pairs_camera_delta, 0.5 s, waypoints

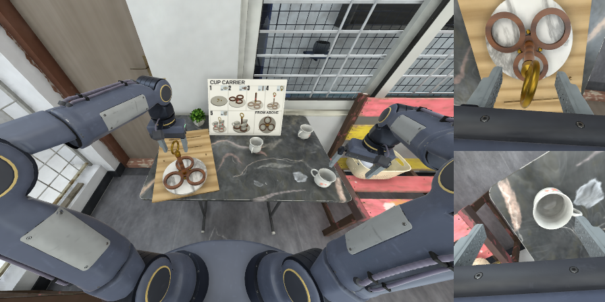R 454 67 558, 0 67 74, -91 -31 28, 110. L -192 -9 564, 0 67 75, -100 2 -2, 65. Base. Head 0 48. Camera 897, 0 -67 -75

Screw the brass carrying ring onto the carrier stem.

L: position x=+1 y=-1 z=-1 rotation rx=-0.2 ry=-47.0 rz=-52.2 grip=-40 | base forward=+0 left=+0 turn_left=+0.0 | head pan=+0.1 tilt=+0.0
